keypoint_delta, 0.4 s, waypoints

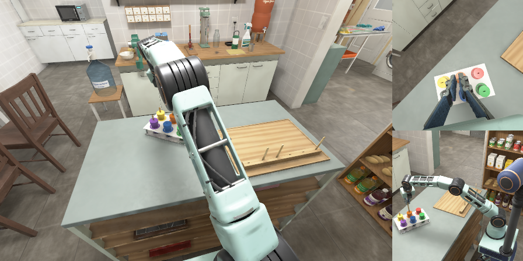R -127 438 735, 14 93 35, 94 0 -35, 9. Base. Camera 643, 0 67 74, 100 0 0

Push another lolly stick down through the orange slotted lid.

R500526500509500497492500503 B500500500
